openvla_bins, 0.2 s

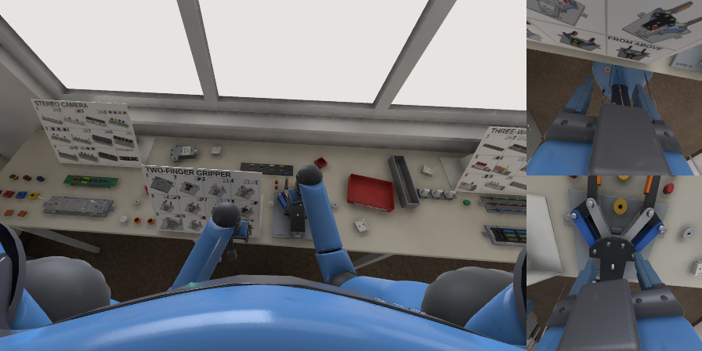R 140 119 847, 0 51 86, 97 -21 12, 70. L -101 224 781, 0 51 86, 100 6 -3, 72. Base. Camera 886, 0 -51 -86

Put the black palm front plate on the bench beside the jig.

127 141 122 128 150 165 189 128 128 128 128 128 128 196 128 128 128
